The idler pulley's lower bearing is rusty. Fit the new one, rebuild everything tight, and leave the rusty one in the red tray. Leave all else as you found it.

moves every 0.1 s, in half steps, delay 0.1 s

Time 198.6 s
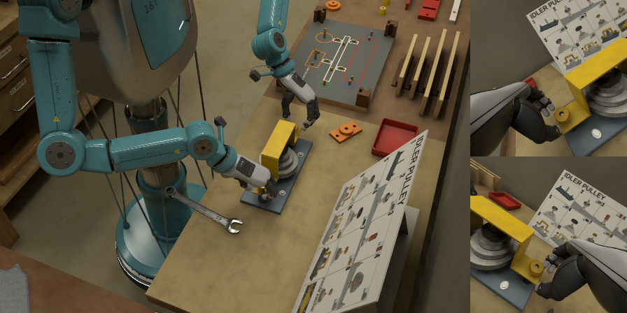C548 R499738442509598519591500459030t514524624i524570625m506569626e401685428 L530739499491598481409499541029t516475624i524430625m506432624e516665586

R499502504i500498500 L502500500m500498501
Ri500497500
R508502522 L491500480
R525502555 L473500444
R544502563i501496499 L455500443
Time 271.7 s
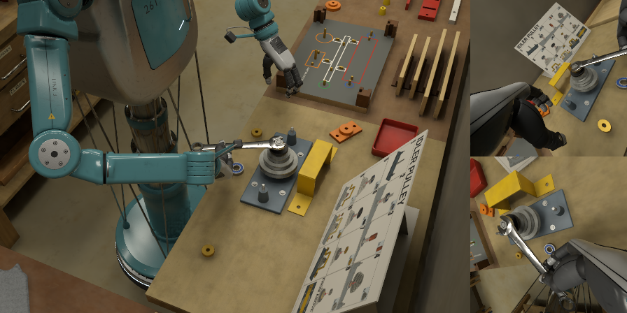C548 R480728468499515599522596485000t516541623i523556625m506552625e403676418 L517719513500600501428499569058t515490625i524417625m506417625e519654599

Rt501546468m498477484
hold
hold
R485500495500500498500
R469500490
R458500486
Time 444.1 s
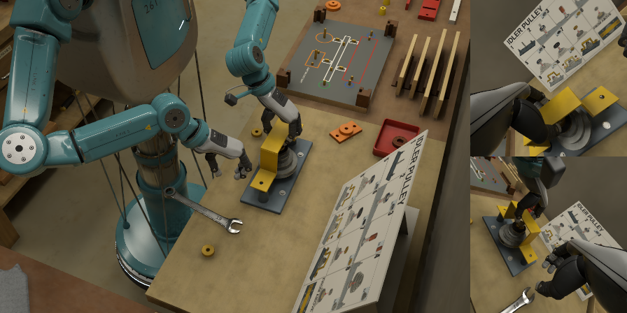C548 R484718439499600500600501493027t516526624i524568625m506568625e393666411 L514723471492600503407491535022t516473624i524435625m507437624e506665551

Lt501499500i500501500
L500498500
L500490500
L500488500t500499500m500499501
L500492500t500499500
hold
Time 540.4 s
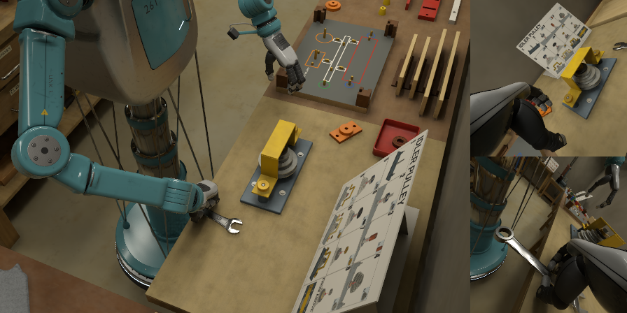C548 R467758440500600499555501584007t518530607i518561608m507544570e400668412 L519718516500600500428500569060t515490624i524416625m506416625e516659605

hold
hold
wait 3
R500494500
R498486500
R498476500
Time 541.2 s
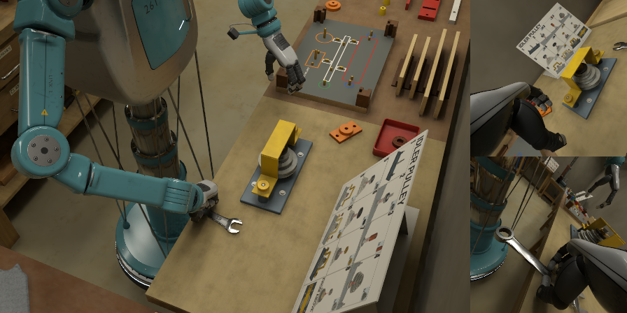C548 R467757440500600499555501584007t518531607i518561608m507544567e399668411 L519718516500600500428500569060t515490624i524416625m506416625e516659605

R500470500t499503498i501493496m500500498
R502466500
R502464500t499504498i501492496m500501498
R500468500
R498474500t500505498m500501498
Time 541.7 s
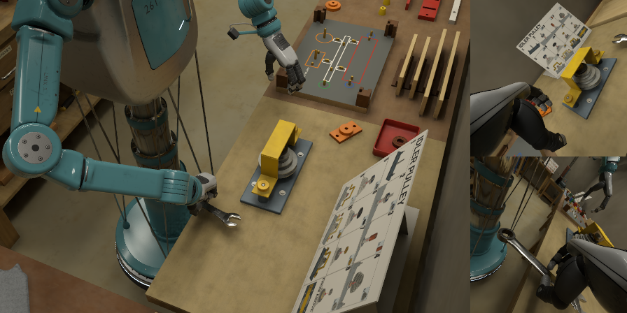C548 R467750440500600499555501584007t518531606i518561609m507544565e397663409 L519718516500600500428500569060t515490624i524416625m506416625e516659605

R500486500
hold
R500498500
hold
hold
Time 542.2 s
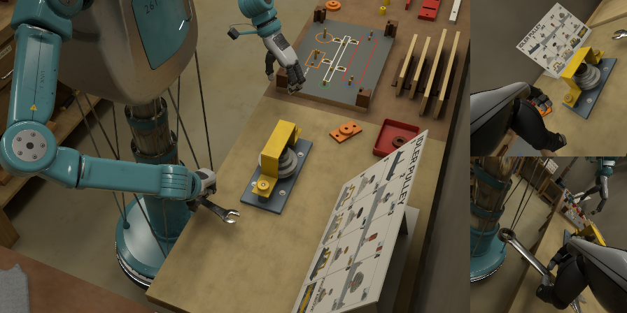C548 R467746440500600499555501584007t518531607i518561609m507545564e396662408 L519718516500600500428500569060t515490624i524416625m506416625e516659605

hold
R511500484502496500500
R521500465502492500500
R529498450502490502500t499505497i502492495m500500499
R530498445502488502500
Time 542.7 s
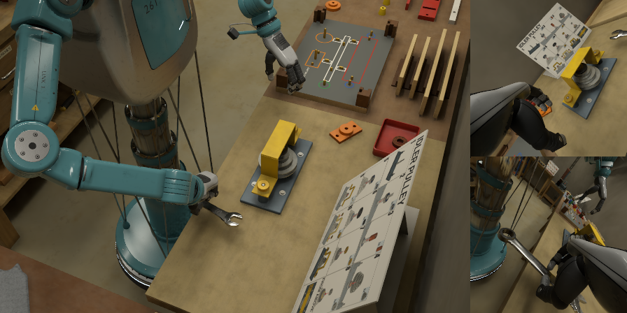C548 R469746436500600500553500585007t518531607i518561609m507545564e398662408 L519718516500600500428500569060t515490624i524416625m506416625e516659605

R533498443502488502500
R532500445502488502500
R529502452500488502500
R524502460500490502500
R514500476
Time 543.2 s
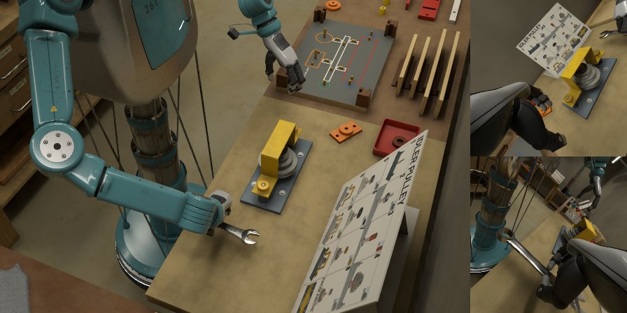C548 R477747422498600502543499590007t518531607i518561609m507545563e410666410 L519718516500600500428500569060t515490624i524416625m506416625e516659605

hold
hold
hold
R500498500
L500498500
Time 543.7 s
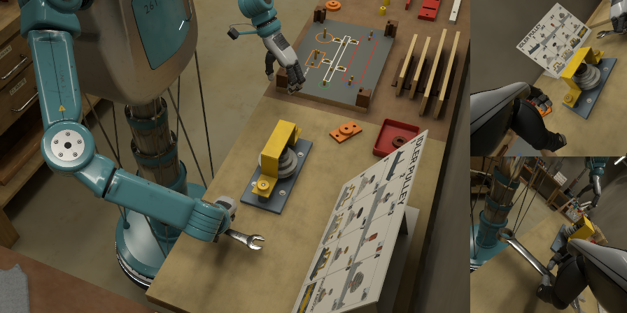C548 R479747419497600502541500591007t518531607i518561609m507545563e414666411 L519718516500600500428500569060t515490624i524416625m506416625e516659605

Re496502491 Le504506501
Re492506486 Le506512501
Re490510486 Le508516501
R500496500e488514486 Le508516501
Re488516486 Le510520500
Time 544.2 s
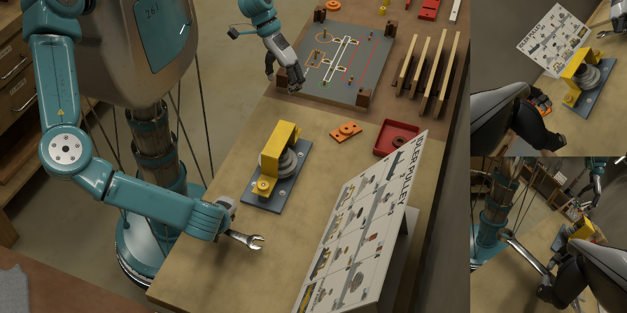C548 R479747419497600501541500591007t518531607i518561609m507545563e412667409 L519718516500600500428500569060t515490624i524416625m506416625e517661605

Re488518486 L500498500e512522500
Re488520486 Le513524498
Re488520486 Le513524498
Re490520486 Le513524496
Re490520486 Le513524496
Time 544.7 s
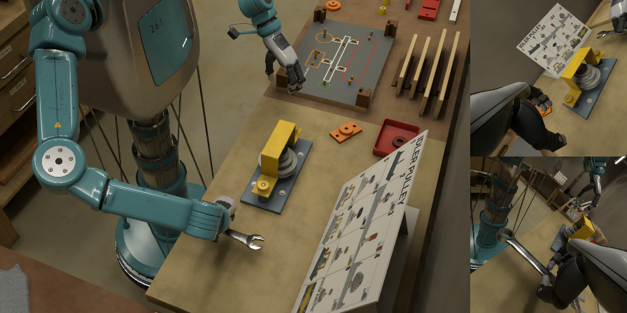C548 R479747419497600501541500591007t518531607i518561609m507545563e409672405 L519718516500600500428500569060t515490624i524416625m506416625e519667605

Re492520486 Le515524497
Re492522486 Le515524495
Re492522488 Le515524495
Re494522489 L500500500e515524495
Re496518491 Le513520494
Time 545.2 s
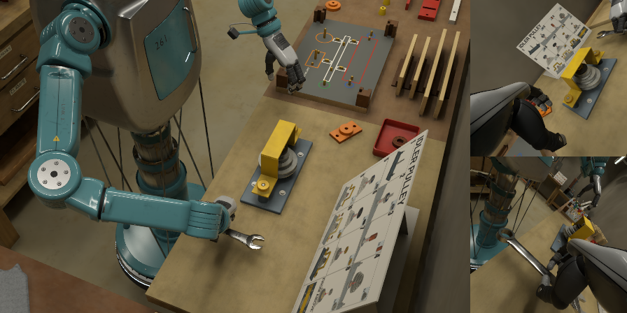C548 R479747419497600501541500591007t518531607i518561609m507545563e407678402 L519718516500600500428500569060t515490624i524416625m506416625e523674603

R500500500t498505498e497516493 L500502500e511516494
R500500500e499512494 Le509512496
R500502500e501510496
hold
hold
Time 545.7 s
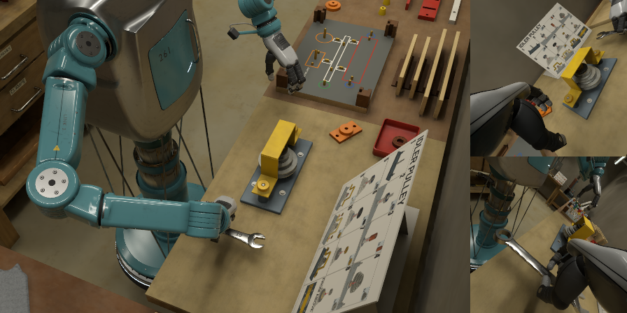C548 R479747419497600501541500591007t517531607i519561609m507545563e405682400 L519718516500600500428500569060t515490624i524416625m506416625e526678602

hold
hold
hold
hold
R508502487500498500500
R517504471500496500500
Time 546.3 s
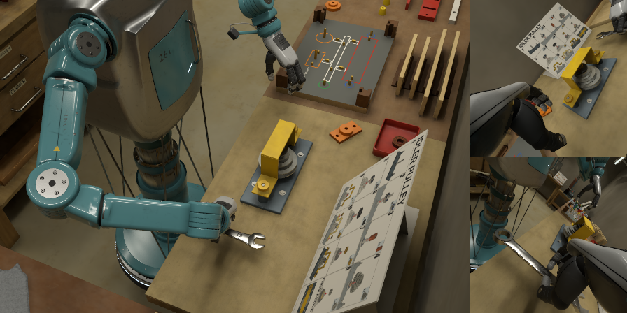C548 R479747419497600501541500591007t517531607i519561609m507545563e405682400 L519718516500600500428500569060t515490624i524416625m506416625e526678602

R534508449500494502500
R542510434500494502500
R540512434500494502500
R533516443500494500500
R523522462
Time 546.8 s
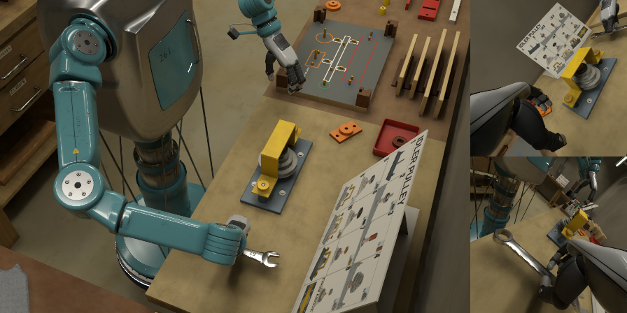C548 R487749406496600502537500593007t517531607i519561608m507545563e419686402 L519718516500600500428500569060t515490624i524416625m506416625e526678602

R514528480498498502500
R507528493
R504522501
R500514502
hold
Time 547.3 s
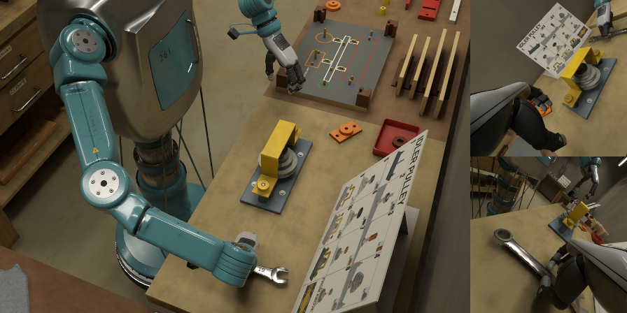C548 R491756401495600502535500594007t517531607i519561608m507545563e428689406 L519718516500600500428500569060t515490624i524416625m506416625e526678602

hold
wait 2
Rt500503499i500496498
Rt501500500i500499500
Rt500499500i500501500
Rt500498500i500502500
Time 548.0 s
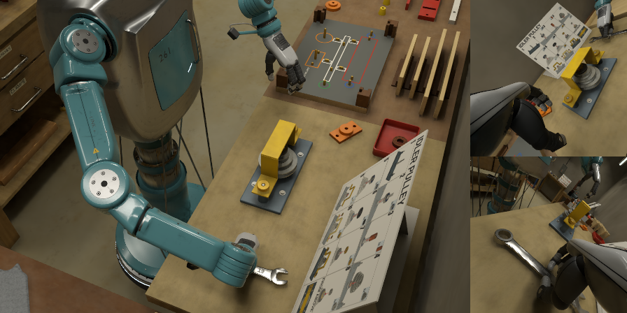C548 R490756401495600501535500594008t517530608i518561609m507545563e428689406 L519718516500600500428500569060t515490624i524416625m506416625e526678602

Rt499497500i500503500
Rt499494499i499507499m500499504
Rt500493499i499509499m500498507
Rt500495499m500498508
Rm500500506
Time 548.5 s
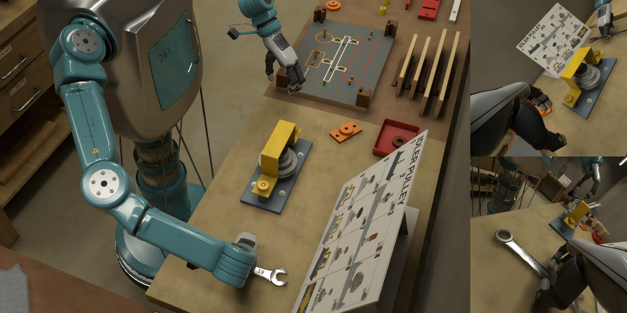C548 R490756401495600501535500594017t516524607i518568608m507544566e428689406 L519718516500600500428500569060t515490624i524416625m506416625e526678602

Rm499501504
Rm499501503
Rt500501500m500500502
hold
hold
R502480498
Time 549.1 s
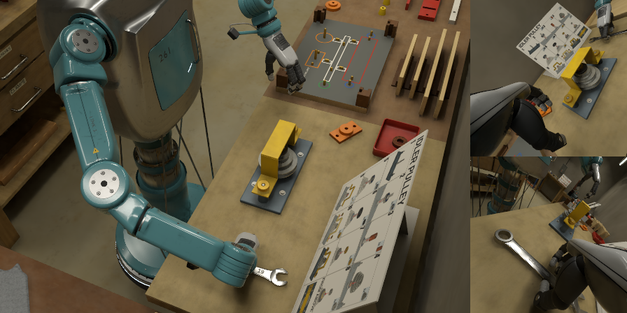C548 R490756401495600501535500594020t517522607i517571608m506544574e428689406 L519718516500600500428500569060t515490624i524416625m506416625e526678602

R502458500
R495440503
R486434508
R471432513e450466475
R458434519
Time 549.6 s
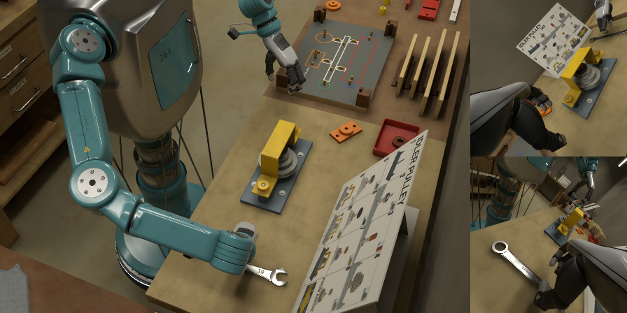C548 R489745401495600501535501594020t517523607i517571608m506544574e423685403 L519718516500600500428500569060t515490624i524416625m506416625e526678602

R449436523
R447442523
R456454520
R467466516
R482482509
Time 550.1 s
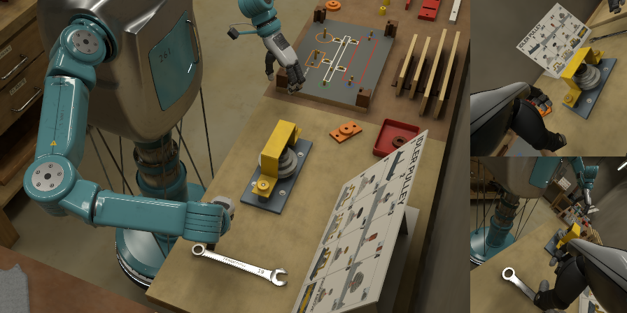C548 R477729407495600501535501594020t517523607i517571608m506544574e407676398 L519718516500600500428500569060t515490624i524416625m506416625e526678602

R493494503
hold
hold
hold
hold
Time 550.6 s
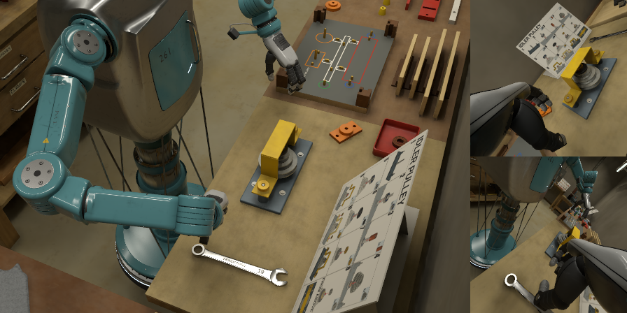C548 R475727408495600501535500594020t517523607i517571608m506544574e404674398 L519718516500600500428500569060t515490624i524416625m506416625e526678602

hold
hold
hold
hold
hold
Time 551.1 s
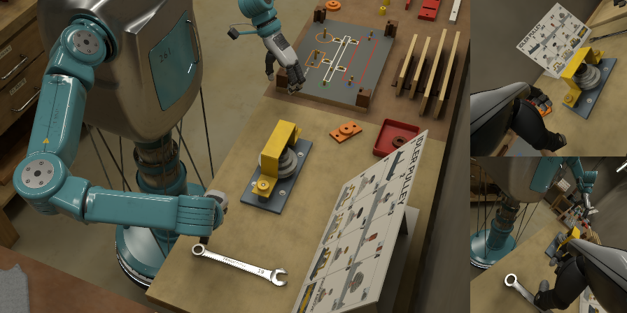C548 R475727408495600501535500594020t517523607i517571608m506544574e404674398 L519718516500600500428500569060t515490624i524416625m506416625e526678602

done
